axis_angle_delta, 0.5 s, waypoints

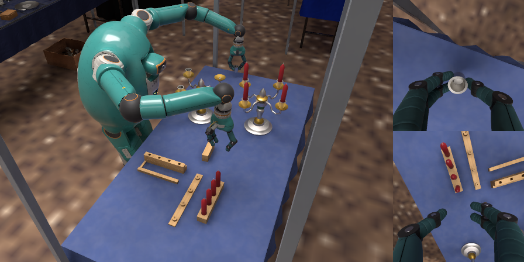R 498 -411 1011, 0 0 -100, -87 49 0, 43, tips 0 -31 145, 12 30 147, -12 30 146. L 518 472 829, 0 0 -100, 100 2 0, 19, tips 0 19 144, 12 -17 146, -12 -17 146. Base. Camera 550 -1329 1883, -12 74 -66, 99 14 -2

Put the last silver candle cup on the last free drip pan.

right position: 0.0 0.0 0.0; gripper: 4.4; thumb: 0.0 0.0 0.0; index: 0.0 0.1 0.0; middle: 0.0 0.0 0.0
left position: -1.1 -6.2 17.3; rotation: -0.01 0.02 1.00 29.1; gripper: 0.5; thumb: 0.0 -2.2 -1.0; index: 0.0 1.9 -0.7; middle: 0.0 1.8 -0.7
base: 0.0 0.0 0.0
